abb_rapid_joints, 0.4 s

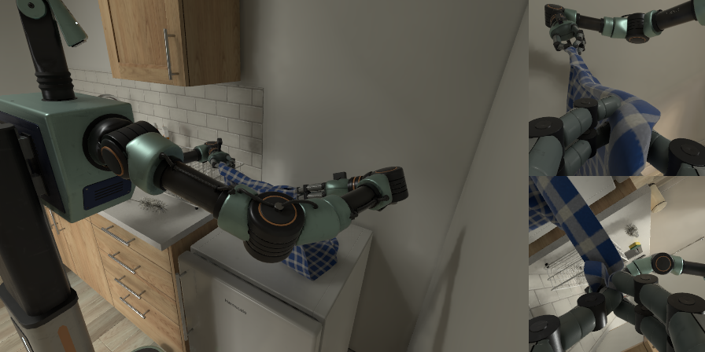R joints 10 73 69 136 -110 -158, 405 -465 315, -1 91 -40, -89 18 43, 0, tips 0 -5 145, 12 4 148, -12 4 147. L joints 45 -15 45 82 -112 5, 495 -109 281, -55 -84 4, -84 55 5, 0, tips 0 3 146, 12 -5 148, -12 -6 147. Torso joints 792. Camera -232 -759 683, 76 50 -41, 56 -83 2
T_ROB_R: MoveAbsJ [10.2,72.6,69.3,136.0,-109.8,-157.5], vmax, fine, tool0;
T_ROB_R: g_MoveTo 0.0;
T_ROB_R: Set_thumb [0.0,-5.2,145.2];
T_ROB_R: Set_index [11.5,4.2,148.1];
T_ROB_R: Set_middle [-11.5,3.7,147.0];
T_ROB_L: MoveAbsJ [45.3,-15.3,45.2,82.2,-112.3,4.9], vmax, fine, tool0;
T_ROB_L: g_MoveTo 0.0;
T_ROB_L: Set_thumb [0.0,3.0,145.6];
T_ROB_L: Set_index [11.5,-5.3,147.6];
T_ROB_L: Set_middle [-11.5,-5.5,147.5];
Set_torso [792.4];

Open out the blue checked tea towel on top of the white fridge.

T_ROB_R: MoveAbsJ [10.4,73.3,69.9,135.8,-109.0,-158.4], vmax, fine, tool0;
T_ROB_R: Set_thumb [0.0,17.0,132.0];
T_ROB_R: Set_index [11.5,-16.7,136.5];
T_ROB_R: Set_middle [-11.5,-15.0,137.0];
T_ROB_L: MoveAbsJ [45.5,-15.3,45.5,82.5,-111.9,5.5], vmax, fine, tool0;
T_ROB_L: g_MoveTo 0.1;
T_ROB_L: Set_thumb [0.0,-21.1,130.5];
T_ROB_L: Set_index [11.5,14.8,136.4];
T_ROB_L: Set_middle [-11.5,14.5,137.0];
